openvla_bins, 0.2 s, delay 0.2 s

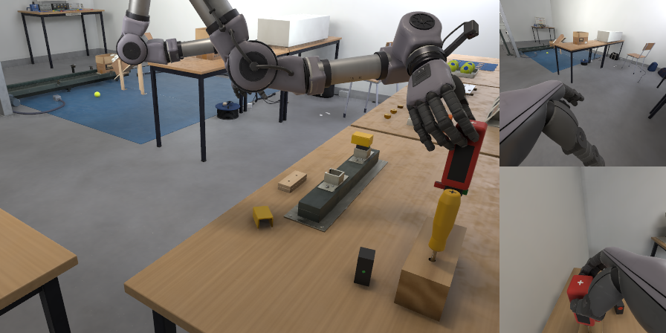R 349 -54 623, 48 87 -12, -62 24 -75, 36, tips 15 20 124, 23 71 125, 5 72 125, -13 72 121, -36 84 110. L 29 -269 1445, 56 62 55, 42 36 -83, 96, tips 15 12 123, 26 -105 124, 5 -106 125, -16 -106 122, -40 -102 103. Base. Camera 475, 2 -90 -43

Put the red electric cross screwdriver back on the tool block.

128 145 135 128 128 128 56 128 128 128 128 128 128 128 128 128 128 128 128 128 128 128 128 128 128 128 128 128 255 128 128 128 128 128 128 128 128 128 128 128 128 128 128 128 128 128 128
